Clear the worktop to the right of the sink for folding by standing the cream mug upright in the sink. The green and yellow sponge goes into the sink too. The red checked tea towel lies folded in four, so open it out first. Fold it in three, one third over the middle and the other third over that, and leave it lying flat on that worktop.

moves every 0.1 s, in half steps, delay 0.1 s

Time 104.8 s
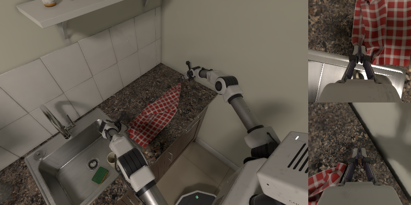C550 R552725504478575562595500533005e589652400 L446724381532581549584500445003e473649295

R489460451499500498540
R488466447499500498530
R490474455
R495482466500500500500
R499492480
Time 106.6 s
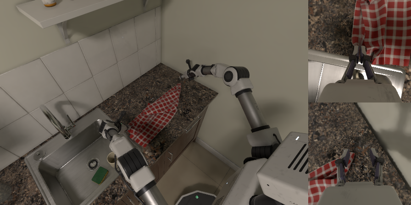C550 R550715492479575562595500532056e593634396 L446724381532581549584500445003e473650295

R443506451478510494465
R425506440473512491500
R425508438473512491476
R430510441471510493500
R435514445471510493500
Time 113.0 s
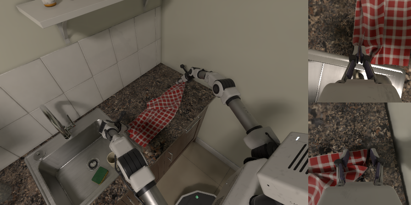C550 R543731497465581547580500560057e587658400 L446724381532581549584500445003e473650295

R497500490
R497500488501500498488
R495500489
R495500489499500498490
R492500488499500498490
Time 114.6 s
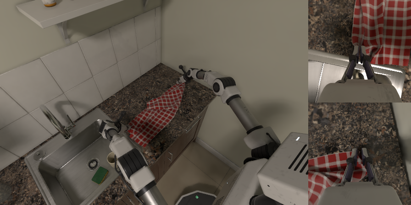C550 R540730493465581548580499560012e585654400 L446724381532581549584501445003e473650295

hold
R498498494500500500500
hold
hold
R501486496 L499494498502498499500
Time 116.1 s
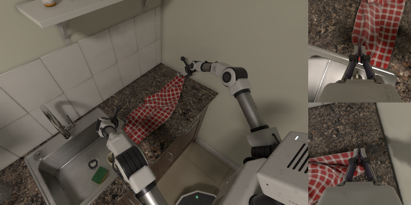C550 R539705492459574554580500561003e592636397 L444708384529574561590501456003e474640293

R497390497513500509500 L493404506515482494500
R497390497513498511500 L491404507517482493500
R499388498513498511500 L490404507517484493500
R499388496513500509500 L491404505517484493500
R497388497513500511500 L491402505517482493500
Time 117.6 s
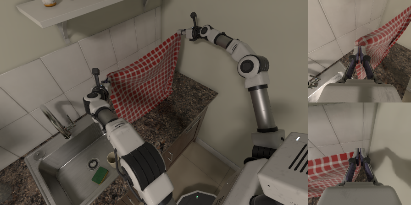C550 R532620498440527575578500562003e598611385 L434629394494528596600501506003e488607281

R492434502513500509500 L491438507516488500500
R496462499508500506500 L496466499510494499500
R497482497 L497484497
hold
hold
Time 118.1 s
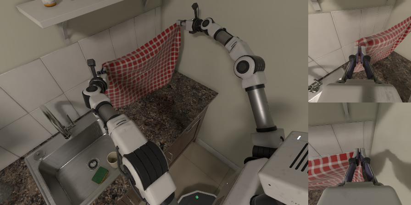C550 R531611499438519576578500563003e596612385 L432620396489521597599500511003e488606281

hold
hold
hold
L502500493500498500500
hold
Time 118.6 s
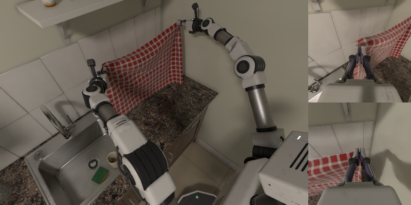C550 R531611499438519576578500563003e596612385 L432620396489521597599500512003e488606281

hold
hold
hold
hold
hold
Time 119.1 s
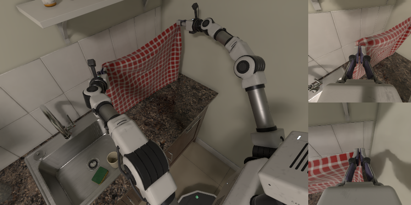C550 R531611499438519576578500563003e596612385 L432620395488521597599500512003e489605281

hold
hold
hold
hold
hold
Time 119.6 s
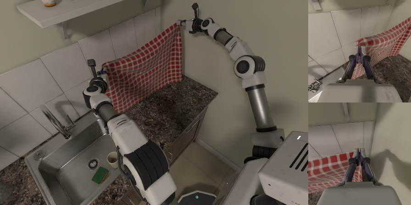C550 R531611499438519576578500563003e596612385 L432620395488521597599500512003e489605280

hold
hold
hold
hold
hold
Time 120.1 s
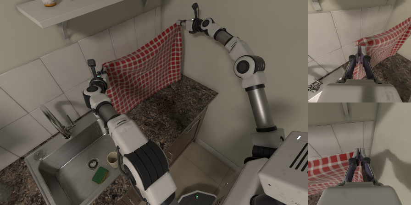C550 R531611499438519576578500563003e596612385 L432620395488521597599500512003e489605280

hold
hold
hold
hold
hold
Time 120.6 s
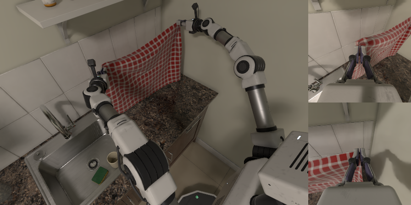C550 R531611499438519576578500563003e596612385 L432620395488521597599500512003e489605280

hold
hold
hold
hold
hold
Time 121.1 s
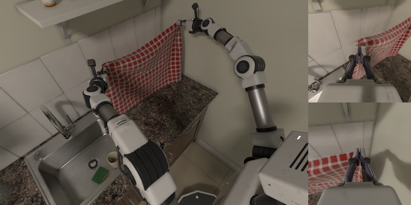C550 R531611499438519576578500563003e596612385 L432620395488521597599500512003e489605280

hold
hold
hold
hold
hold
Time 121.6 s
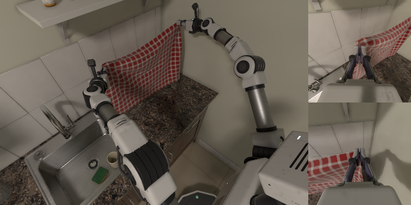C550 R531611499438519576578500563003e596612385 L432620395488521597599500512003e489605280

hold
hold
hold
hold
hold
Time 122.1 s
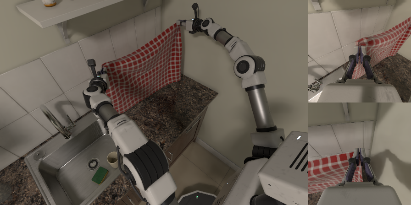C550 R531611499438519576578500563003e596612385 L432620395488521597599500512003e489605280

hold
hold
hold
hold
hold
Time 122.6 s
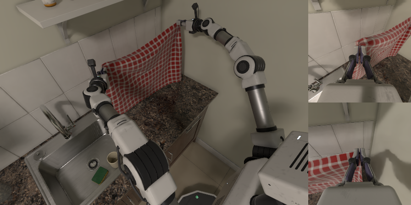C550 R531611499438519576578500563003e596612385 L432620395488521597599500512003e489605280

hold
hold
hold
hold
hold
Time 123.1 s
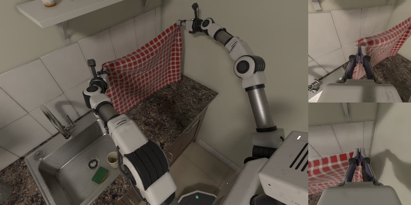C550 R531611499438519576578500563003e596612385 L432620395488521597599500512003e489605280

hold
hold
hold
hold
hold
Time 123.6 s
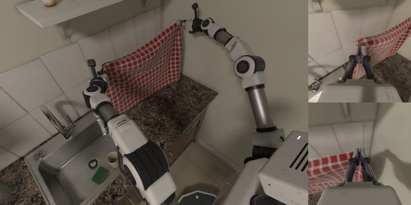C550 R531611499438519576578500563003e596612385 L432620395488521597599500512003e489605280

hold
hold
hold
hold
hold
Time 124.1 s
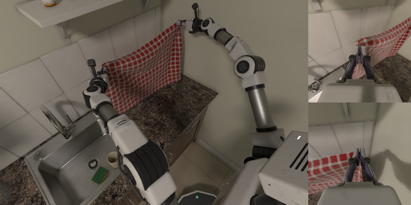C550 R531611499438519576578500563003e596612385 L432620395488521597599500512003e489605280

hold
hold
hold
hold
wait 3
R506512492495504495500 L506520492500504500500
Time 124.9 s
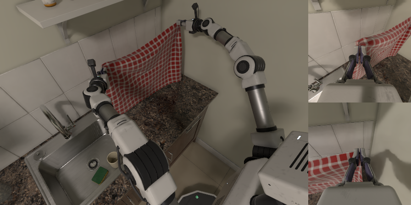C550 R531611499438519576578500563003e596612385 L432620395488521597599500512003e489605280

R511528489487508491500 L512544490498508501500
R515536486484512488500 L516556489496510499500
R517536485484512486500 L515556487494512500500
R520534482483510484500 L520552482494512500500
R525538477483510482500 L525552477494514500500
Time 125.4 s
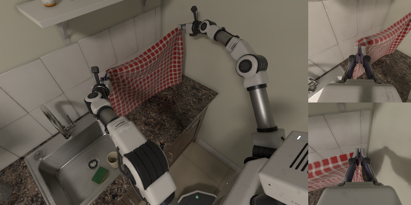C550 R533618498445531578582500558003e597610384 L435630394494524597600500506003e488606281

R535544463483512476500 L537552467494520500500
R547550452485512467500 L546554456492526502500
R553550446485512463500 L552550448492528502500
R555552443485512463500 L555550445490528501500
R557552443484512463500 L557550445490530501500
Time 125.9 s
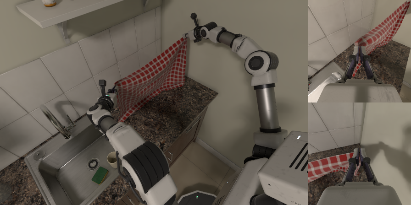C550 R543630490462552577585488551003e603602379 L444644386510529595599501489003e489603278

R557554445483510461500 L556550447490530501500
R555554445483510461500 L556552447492530500500
R553556446483510461500 L554552448492530500500
R555562443482510464500 L552556446492528502500
R557568443479510469500 L550560449494528502500
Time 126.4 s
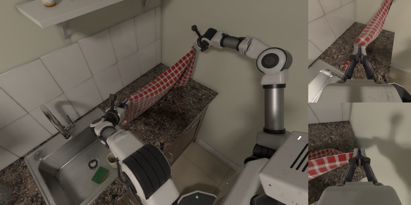C550 R557644477488569571583467546003e609597374 L458657374532536588594501466003e490600275

R559574442474512472500 L550566449496528501500
R557576443472512473500 L551568451498528501500
R555578443472510473500 L549570451498526501500
R555580443474510472500 L549572451496526501500
R557580443474510472500 L549570451496528501500
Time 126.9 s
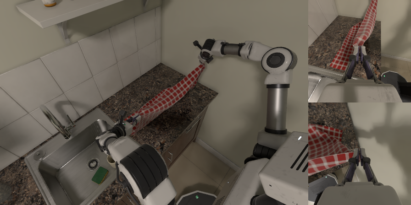C550 R571662464512582556577457547003e613597374 L470673362550538578584501446003e487603277

R556578441472510473500 L551570451496528501500
R556578441472510473500 L551570451498526501500
R555576443474510474500 L549568451498524501500
R553574446478508481500 L545566452498520501500
R552570446484506488500 L544562455500516500500
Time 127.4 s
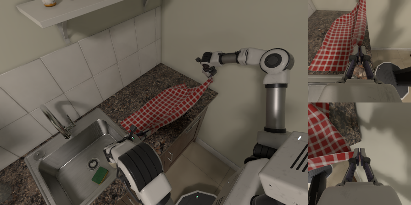C550 R585682450535586536571450551003e616602379 L482691350565540565571501429003e485608281

R550568449487504491500 L544560455500510500500
R549564451490504494500 L544558457499508498500
R547564452491504496500 L542556457499506498500
R547564452491502496500 L540556458501506498500
R549564451492502494500 L540556458502506499500
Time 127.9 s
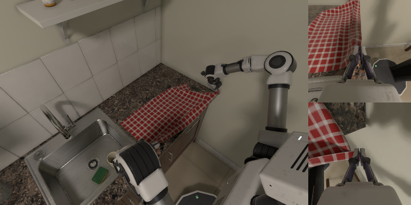C550 R597700439542587525569451553003e627609384 L493707340570539559564500423003e483615285

R547562452492502494500 L541556460502506499500
R544558455493502496500 L539552460500506500500
R539552460493502498500 L534546466499504498500
R527534472495502497500 L524532475500504500500
R516518483 L514518484
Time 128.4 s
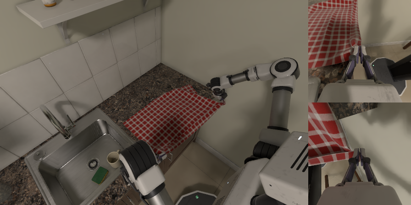C550 R608716428545587519568452555003e641622388 L503721331573538557561500421003e481624290

L506506490500502500500
R502500493
R501498496
hold
hold
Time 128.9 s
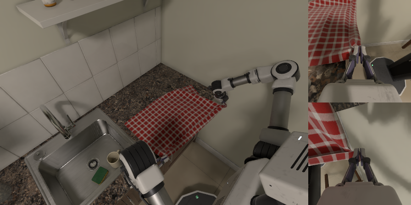C550 R610719426546587518568452555003e643625389 L505723329574538556560500420003e481626291

L499498498
hold
L498498501
R502498499 L498498501
hold
hold
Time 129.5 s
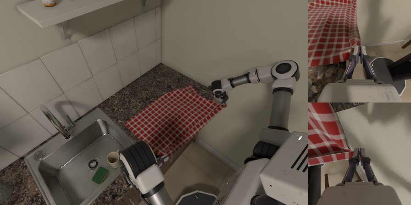C550 R610719427546587518568452555003e643625389 L505723329574538556560500420003e481626291

hold
hold
R476468517509508504500 L481474516500498500500
R452438538519516509500 L462448533500496500500
R439422548524520512500 L449436541499496502500
R439422550522520513500 L449436541499494502500
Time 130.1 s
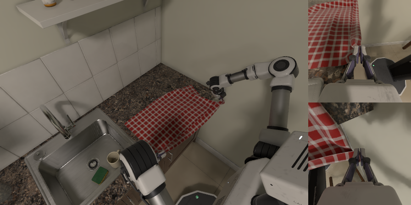C550 R604711432545587522573451546003e636619387 L500717334573538557561500421003e481622289

R442424551522520513500 L452436542501494502500
R442424551525518514500 L452434542501494502500
R442422551525518514500 L452434542501494502500
R441422550525518514500 L452436542501494502500
R441424550525518516500 L452438542500492500500
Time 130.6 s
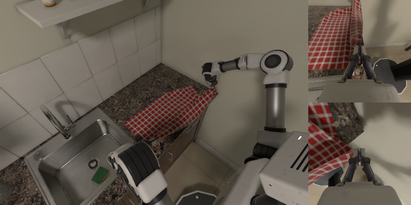C550 R589693445540586532585452523003e619606382 L487701345570541559565500424003e483614284

R443428549524516520500 L452438542500488500500
R446432546524512527500 L453440540502482499500
R450434543525510530500 L453442542502478499500
R452436542526508532500 L455444541502478499500
R450438543526506532500 L455444539504476499500
